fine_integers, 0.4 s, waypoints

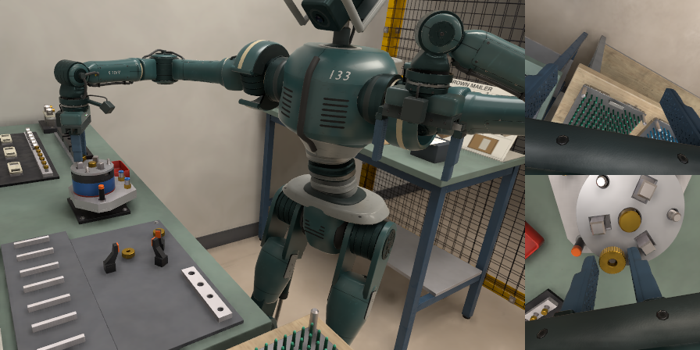R 425 -502 137, 0 0 -100, 65 76 0, 32. L 253 291 302, 0 0 -100, 0 100 0, 110. Base. Camera 934 519 536, -72 -58 -38, -64 76 6
42512,-50215,13687,10910,29431,0,3241,25281,29071,30186,-31,31407,-23,11000,0,0,0

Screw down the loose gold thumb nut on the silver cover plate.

42489,-50116,13680,5162,30956,16,3241,25292,29094,30180,-32,31407,-24,11000,-5,6,3
